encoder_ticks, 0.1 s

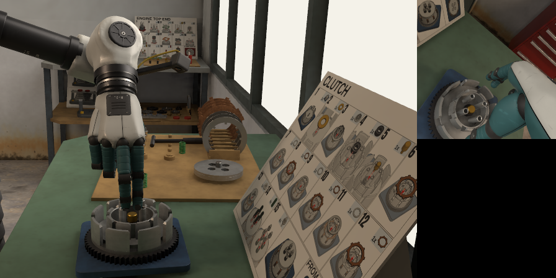R joints -17 69 84 34 -80 112, 281 -709 905, 4 0 -100, -30 -95 -1, 93, tips 15 -9 124, 21 103 125, 5 95 126, -10 40 66, -21 39 60. Torso joints 406. Base. Camera 57 -1351 1175, 46 84 -28, 88 -47 4
1858,2836,3001,2438,1143,3321,93,15,-9,124,21,103,125,5,95,126,-10,40,66,-21,39,60,406,0,0,2048

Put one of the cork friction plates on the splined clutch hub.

1857,2837,3001,2438,1144,3321,96,15,-12,123,24,105,124,6,106,125,-10,40,66,-21,39,60,406,0,0,2048
